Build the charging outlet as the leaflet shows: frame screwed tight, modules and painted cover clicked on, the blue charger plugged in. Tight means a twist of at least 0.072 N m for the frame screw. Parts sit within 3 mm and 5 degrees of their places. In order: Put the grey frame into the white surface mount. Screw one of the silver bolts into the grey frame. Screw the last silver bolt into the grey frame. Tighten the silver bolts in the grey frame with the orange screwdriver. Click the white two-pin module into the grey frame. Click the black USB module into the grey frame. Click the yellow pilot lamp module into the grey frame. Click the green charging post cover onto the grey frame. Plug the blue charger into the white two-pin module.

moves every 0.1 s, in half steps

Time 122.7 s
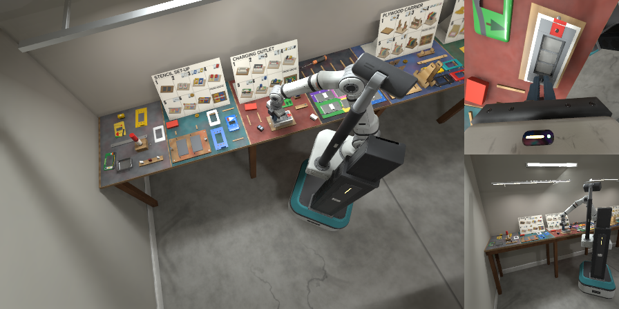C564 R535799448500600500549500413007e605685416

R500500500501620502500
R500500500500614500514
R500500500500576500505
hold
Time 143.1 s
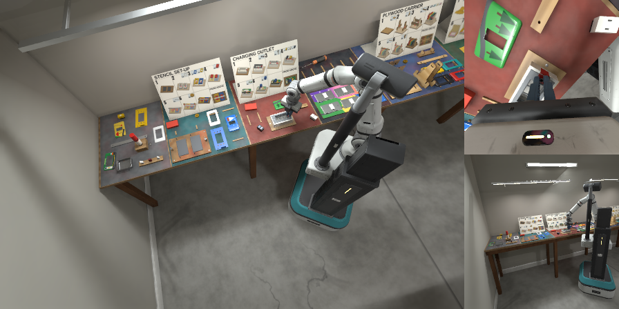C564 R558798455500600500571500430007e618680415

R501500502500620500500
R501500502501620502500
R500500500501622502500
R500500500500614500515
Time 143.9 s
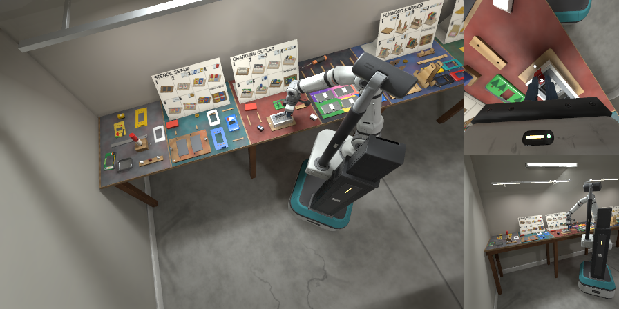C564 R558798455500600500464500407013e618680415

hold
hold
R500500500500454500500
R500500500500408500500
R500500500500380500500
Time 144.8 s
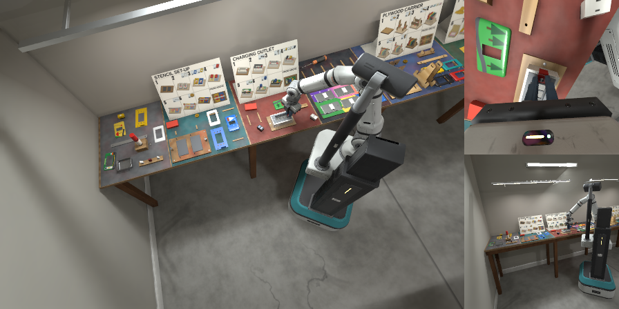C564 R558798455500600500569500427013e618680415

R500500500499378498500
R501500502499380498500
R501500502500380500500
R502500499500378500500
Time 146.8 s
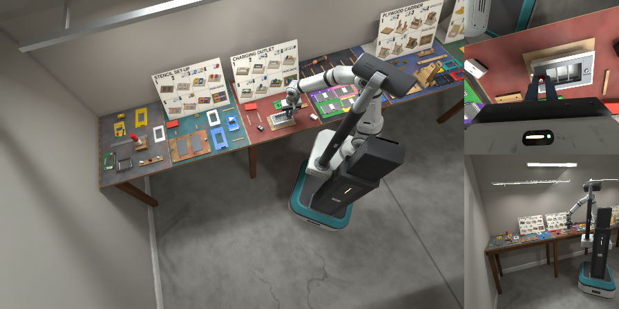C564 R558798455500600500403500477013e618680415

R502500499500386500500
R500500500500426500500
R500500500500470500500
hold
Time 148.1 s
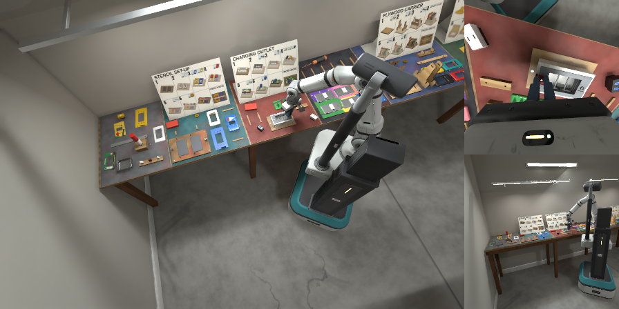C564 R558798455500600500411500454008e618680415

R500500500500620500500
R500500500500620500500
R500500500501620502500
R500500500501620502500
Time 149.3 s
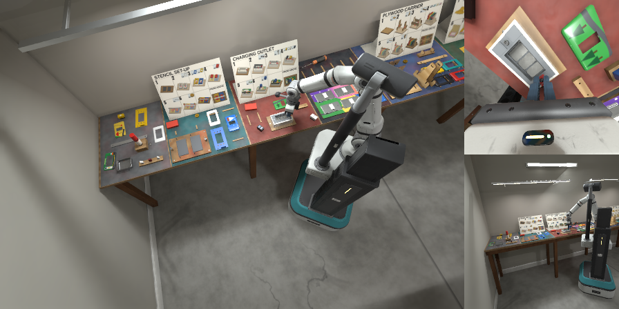C564 R558798455500600500544500590008e618680415

R500500500501622502500
R500500500501620502500
R500500500501620502500
R500500500500622500500
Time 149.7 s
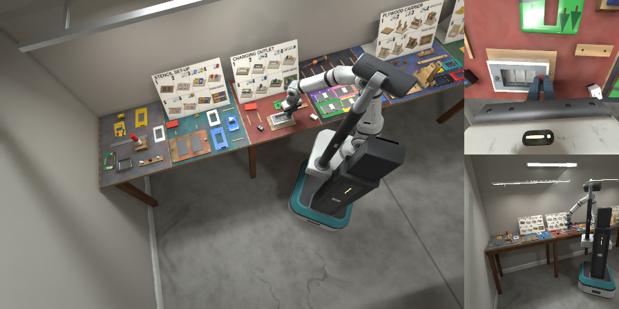C564 R558798455500600500596500527008e618680415

R500500500500622500500
R500500500500622500500
R500500500501622502500
R500500500501622502500
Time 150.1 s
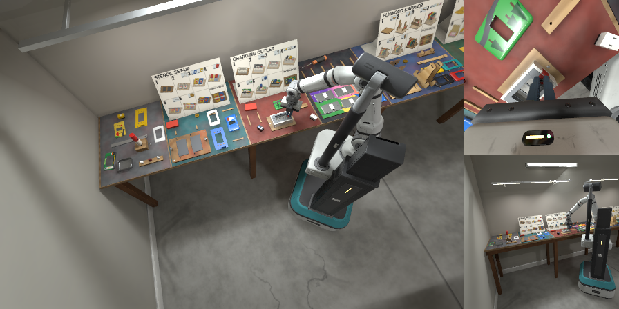C564 R558798455500600500584500446008e618680415

R500500500501620502500
R500500500500620500500
R500500500500622500500
R500500500501622502500
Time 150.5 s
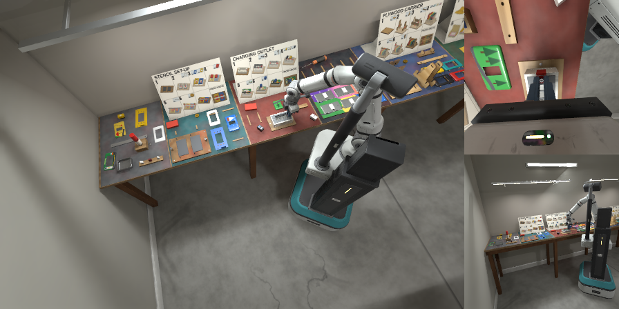C564 R558798455500600500517500401008e618680415

R500500500501614502514
R500500500500574500505
R500500500500532500500
hold
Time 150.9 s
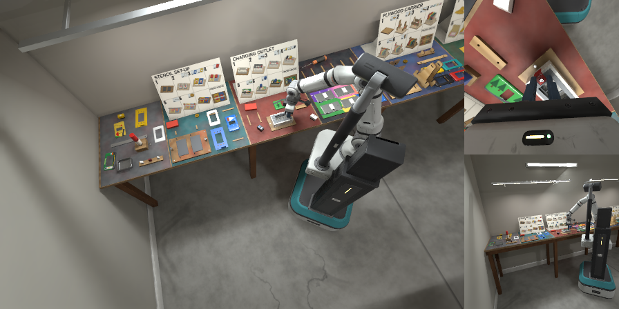C564 R558798455500600500464500407015e618680415

hold
hold
hold
hold
R500500500500454500500
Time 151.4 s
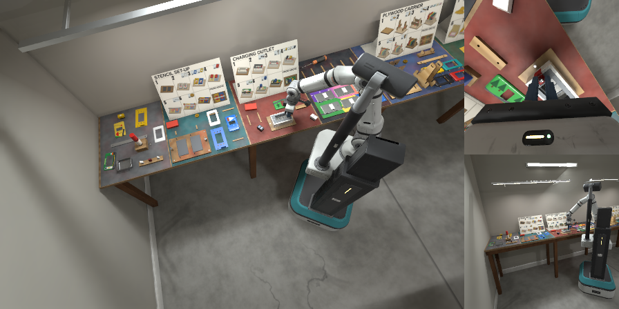C564 R558798455500600500465500406013e618680415

R500500500500408500500
R500500500500380500500
R500500500502380499500
R500500500502380499500
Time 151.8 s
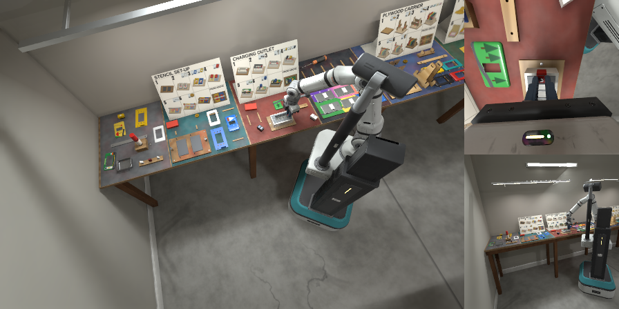C564 R558798455500600500543501410013e618680415

R500500500500380500500
R501500502499378498500
R501500502499378498500
R500500500500378500500
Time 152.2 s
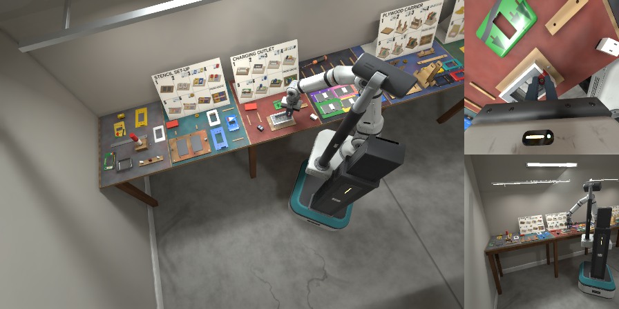C564 R558798455500600500596500472013e618680415

R500500500500380500500
R500500500502380499500
R500500500502380499500
R500500500500378500500
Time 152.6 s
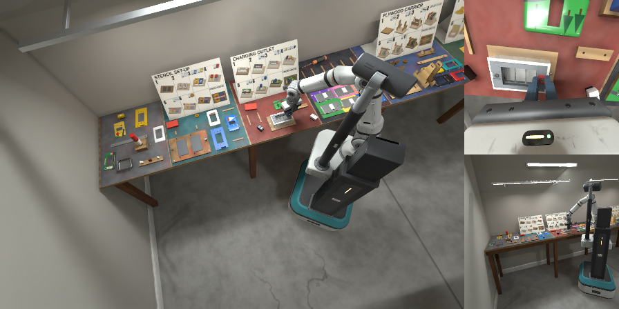C564 R558798455500600500585500552013e619680415

R500500500499378498500
R500500500499380498500
R500500500502380499500
R502500499500380500500
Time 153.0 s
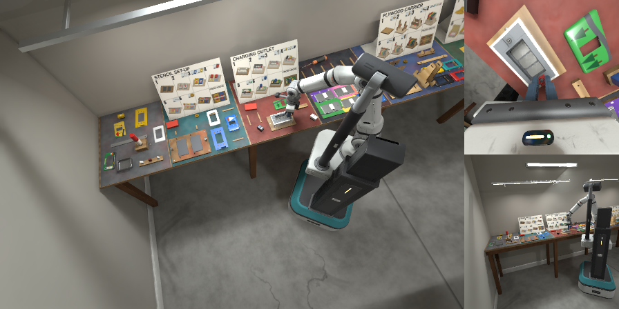C564 R558798455500600500518500598013e618680415

R500500500500378500500
R498500501500380500500
R500500500502380499500
R502500499502380499500
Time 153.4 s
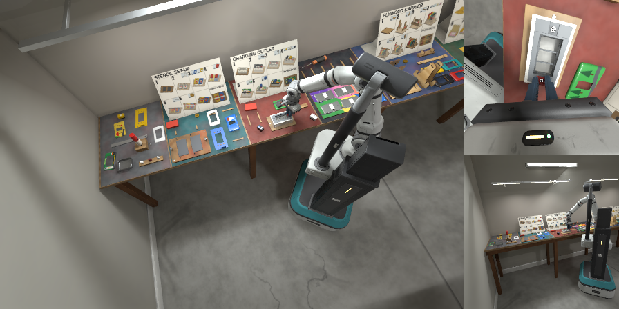C564 R558798455500600500439500580013e618680415

R500500500502378499500
R501500502500378500500
R501500502500380500500
R500500500499380498500
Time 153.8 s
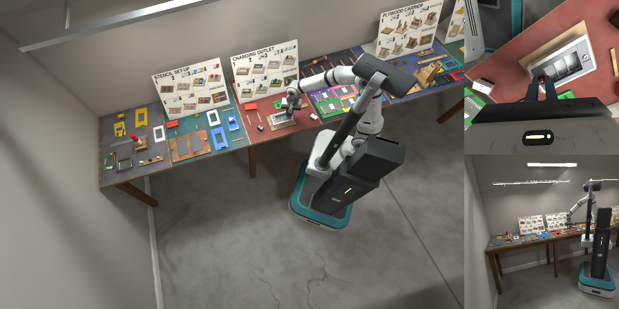C564 R558798455500600500400500508013e619680415

R500500500502380499500
R500500500500378500500
R502500499500386500500
R500500500500426500500
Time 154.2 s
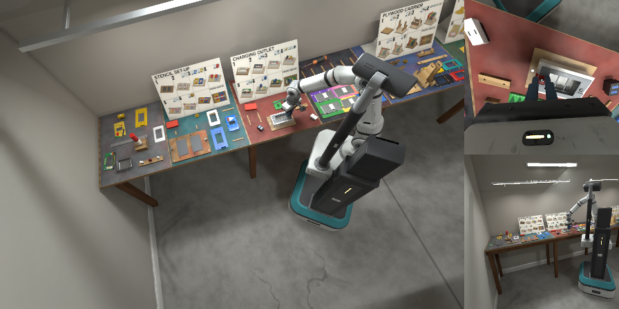C564 R558798455500600500425500434013e618680415

R500500500500470500500
R500500500500494500500
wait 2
R500500500
R500500500500500500487
hold
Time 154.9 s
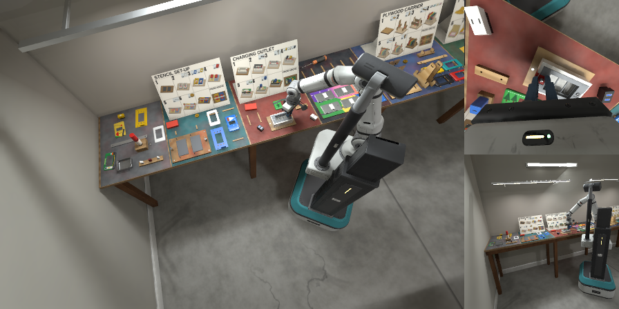C564 R558798455500600500429500430013e618680415

hold
hold
hold
hold
R500500500500508500500
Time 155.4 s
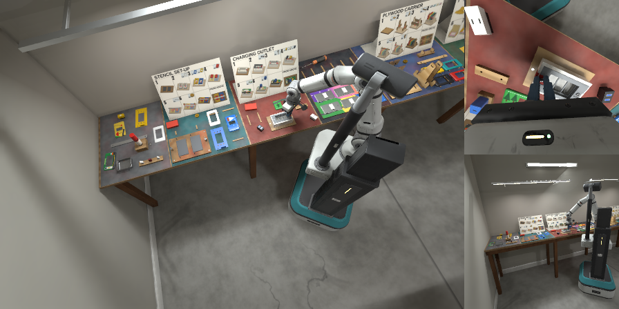C564 R558798455500600500429500430007e618680415

R500500500500548500500
R500500500500590500500
R500500500500614500500
R500500500500620500500
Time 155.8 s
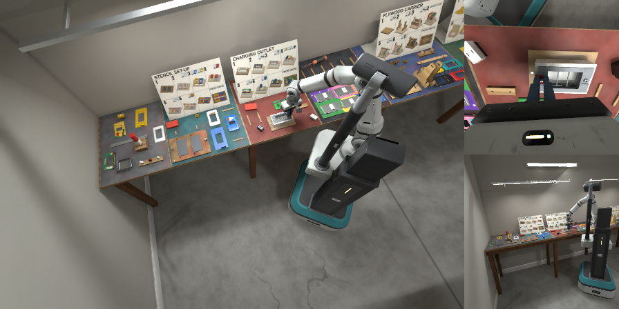C564 R558798455500600500404500473007e618680415

R500500500500622500500
R500500500501622502500
R500500500501620502500
R500500500500620500500
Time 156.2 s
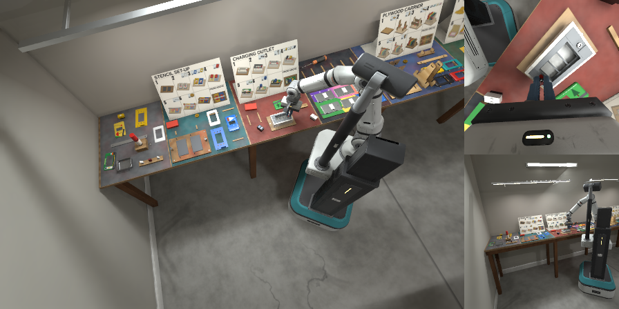C564 R558798455500600500416500554007e618680415

R500500500500622500500
R500500500501622502500
R500500500501622502500
R498500501501622502500
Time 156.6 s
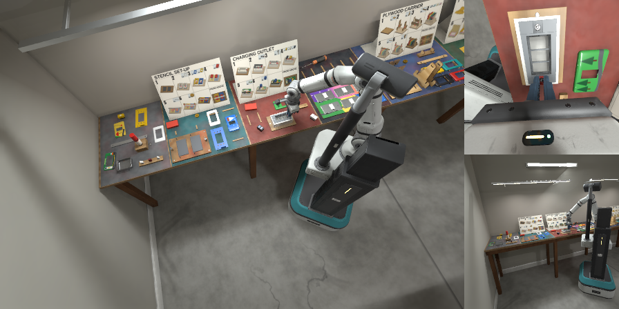C564 R558798455500600500483500599007e619680415

R498500501500622500500
R498500501500620500500
R498500501501620502500
R498500501501622502500
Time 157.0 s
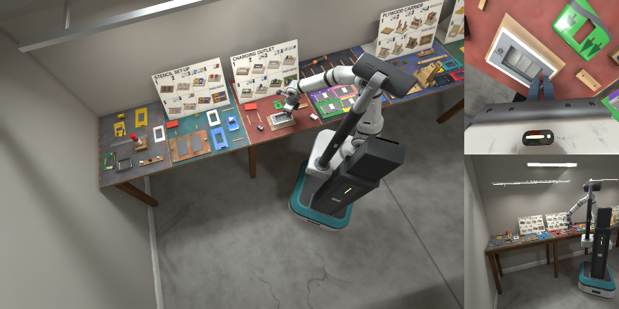C564 R558798455500600500562500579007e618680415

R498500501501622502500
R498500501501622502500
R498500501501620502500
R499500503501620502500
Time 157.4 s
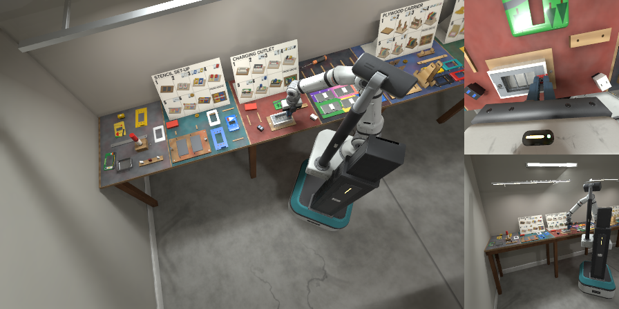C564 R558798455500600500600500506007e618680415

R499500503500622500500
R501500502500622500500
R501500502501620502500
R501500502501620502500
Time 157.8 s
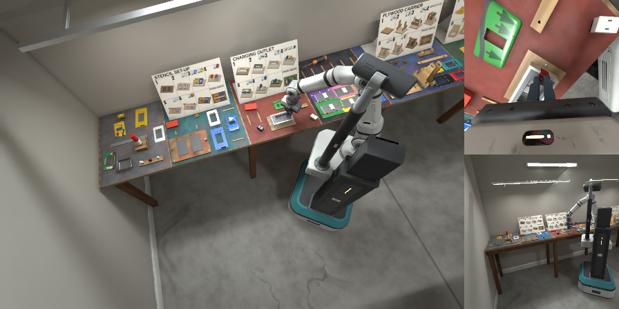C564 R558798455500600500572500430007e618680415

R501500502501622502500
R501500502500622500500
R500500500500620500500
R500500500500612500514
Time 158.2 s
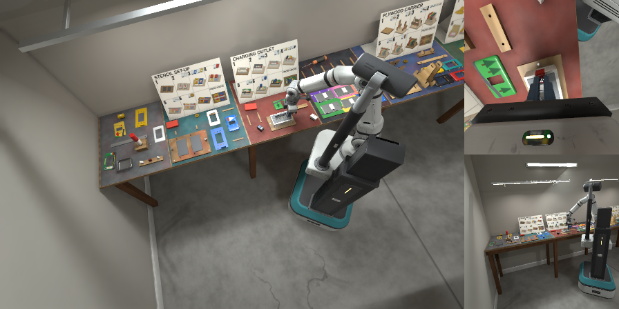C564 R558798455500600500496500400007e618680415

R500500500500574500505
R500500500500532500500
hold
hold
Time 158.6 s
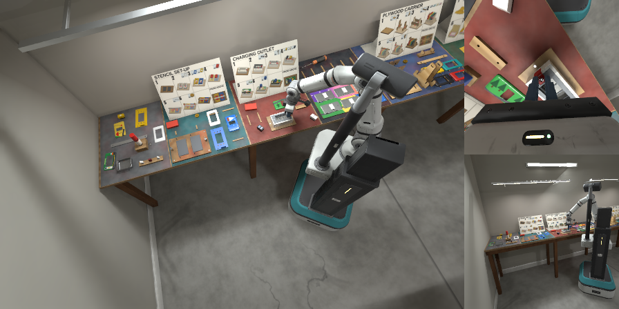C564 R558798455500600500463500407012e618680415

hold
hold
hold
R500500500500454500500
R500500500500408500500
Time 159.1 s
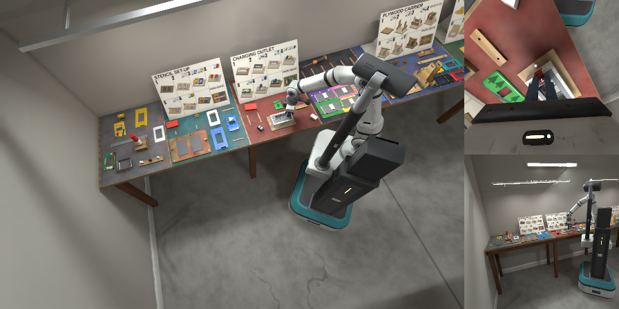C564 R558798455500600500482500402012e618680415

R500500500500380500500
R500500500500380500500
R500500500502380499500
R500500500502380499500
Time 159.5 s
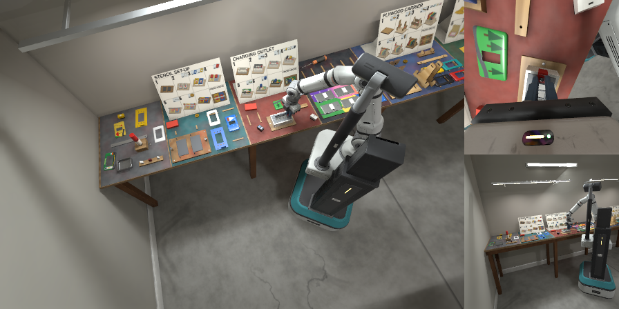C564 R558798455500600500561500420012e618680415

R502500499500378500500
R503500501499378498500
R501500502499378498500
R498500501500380500500
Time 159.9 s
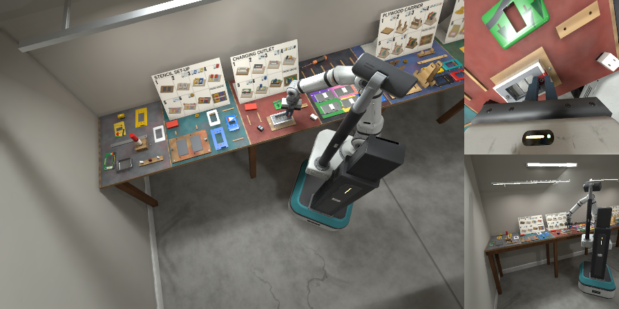C564 R558798455500600500600500493012e618680415

R500500500500380500500
R500500500500380500500
R500500500502378499500
R500500500502378499500
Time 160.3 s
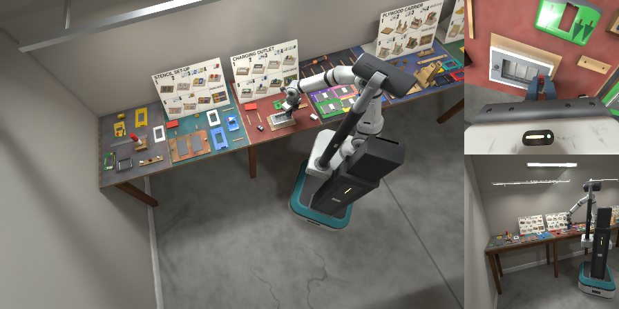C564 R558798455500600500572500569012e618680415

R502500499500380500500
R500500500499380498500
R500500500499380498500
R500500500502386499500
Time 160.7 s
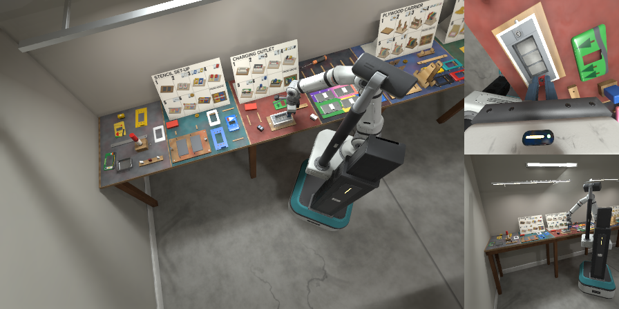C564 R558798455500600500498500600012e618680415

R500500500500426500500
R500500500500468500500
hold
hold
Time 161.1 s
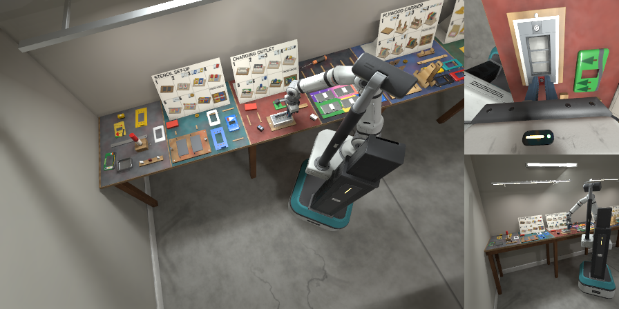C564 R558798455500600500475500597012e618680415

hold
R500502500500502500488
hold
hold
hold
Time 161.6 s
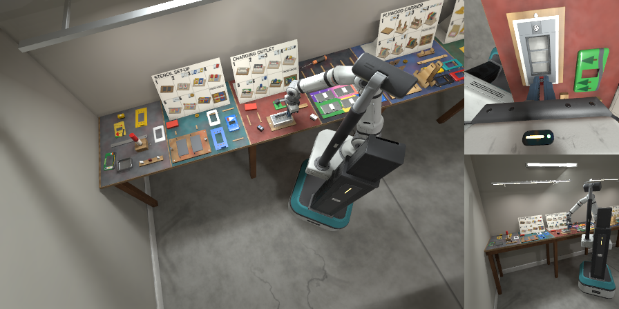C564 R558798455500600500475500597007e618680415

R500502500500508500500
R500502500500546500500
R500502500500588500500
R500502500501616502500
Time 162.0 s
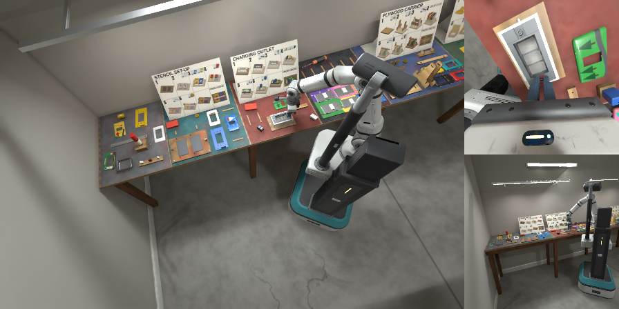C564 R558798455500600500514500599008e618680415

R500502500501622502500
R500502500500622500500
R498502501500620500500
R498502501500620500500
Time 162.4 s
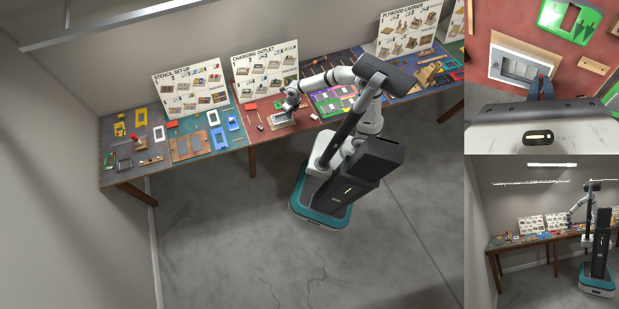C564 R558798455500600500583500556008e618680415

R498502501501622502500
R498502501501622502500
R499502503501622502500
R499502503500620500500
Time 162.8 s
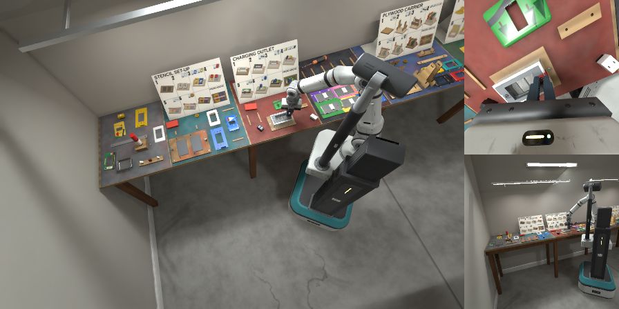C564 R558798455500600500597500475007e618680415

R501502502500620500500
R500502500501622502500
R500502500501622502500
R500502500501622502500
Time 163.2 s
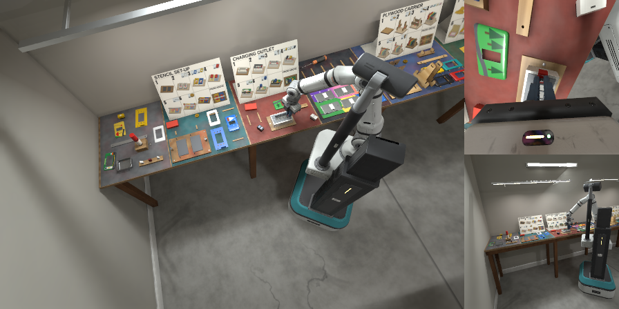C564 R558798455500600500546500411007e618680415

R500502500500620500500
R497502499500620500500
R497502499500614500514
R497502499501576502506
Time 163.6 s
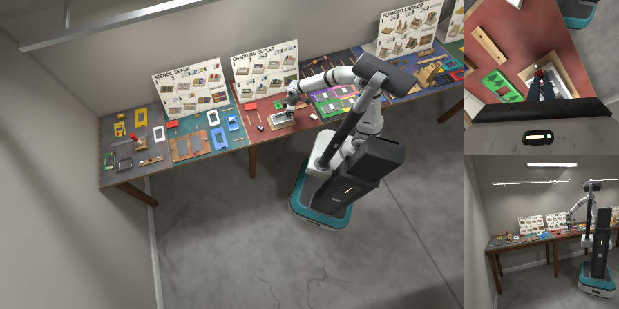C564 R558798455501600500469500405011e618680415

R498502501501532502500
hold
hold
hold
hold
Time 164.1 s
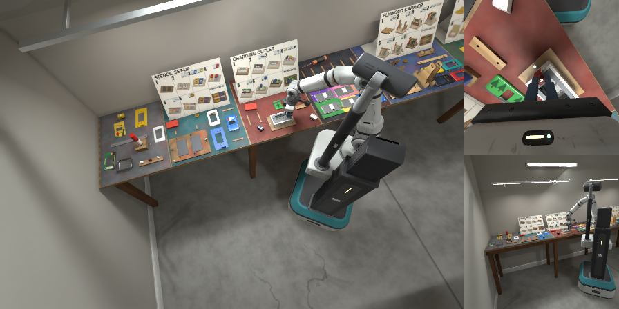C564 R558798455500600500463500407014e618680415

hold
R502484503
R505468511503496501500
R520452540505492504500
R537450571507484507531
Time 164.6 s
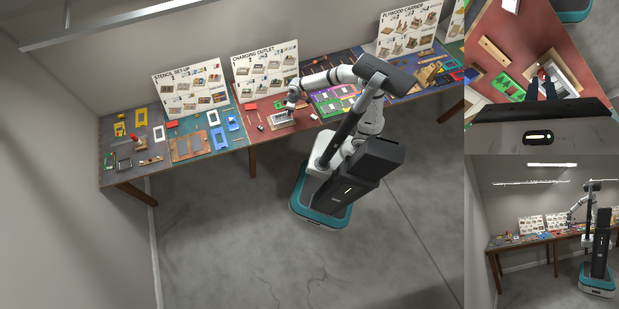C564 R559793458499600501466501406013e622679414

R552462600511478510500
R557478615515472512500
R558492621513472513500
R559496623513474513500
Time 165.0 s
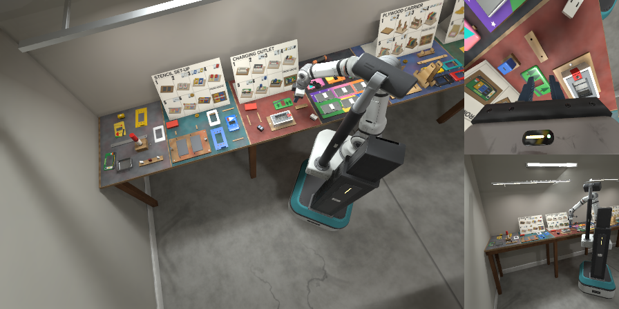C564 R570788479490599508482506402035e629678417

R560498620511476514500
R562500619510476513500
R561500622510476513500
R560500620510476513500
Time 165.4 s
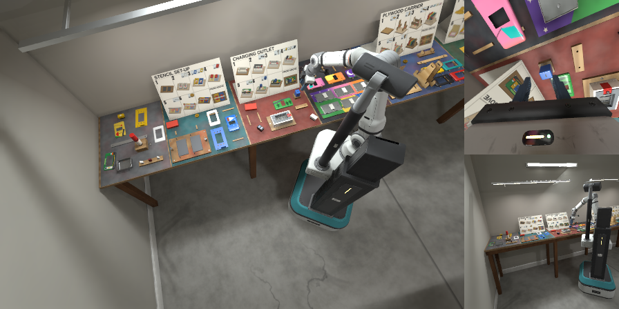C564 R582788504478597512498511401044e632680427

R559498619509476515500
R559498619509476515500
R560498620508476514500
R559498619507476515500
